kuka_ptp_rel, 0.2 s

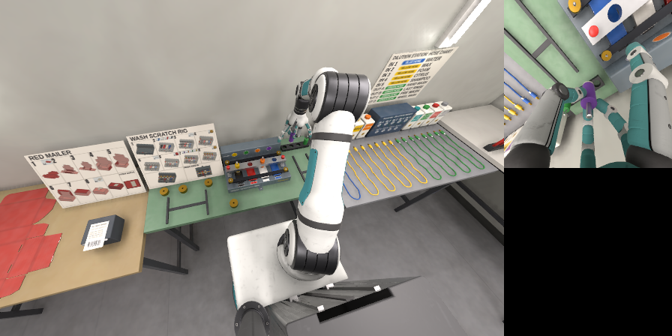R joints 22 37 86 1 57 -21, 625 -222 191, 1 1 -100, 100 -3 1, 20, tips 0 -17 146, 89 -29 145, 11 16 146, -11 15 146, -89 -29 145. Torso joints 721. Base. Head -14 54. Camera 14 167 837, 56 -14 -81, -25 -97 0

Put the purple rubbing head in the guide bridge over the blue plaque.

PTP_REL {A1 -2.30, A2 -4.18, A3 6.66, A4 0.24, A5 -2.07, A6 -1.45}
GRIP(5.6)
